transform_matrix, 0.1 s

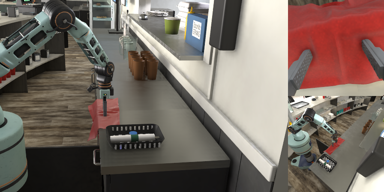R 576 -159 13, 0 0 -100, 72 70 0, 79. Camera -525 -1164 642, 77 53 -34, 58 -81 4
matrix: -0.698 0.716 0.004 0.576 0.716 0.698 -0.002 -0.159 -0.004 0.002 -1.000 0.013; gripper: 0.079

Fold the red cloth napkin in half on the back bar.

matrix: -0.699 0.716 0.003 0.572 0.716 0.699 0.006 -0.156 0.002 0.007 -1.000 0.010; gripper: 0.080
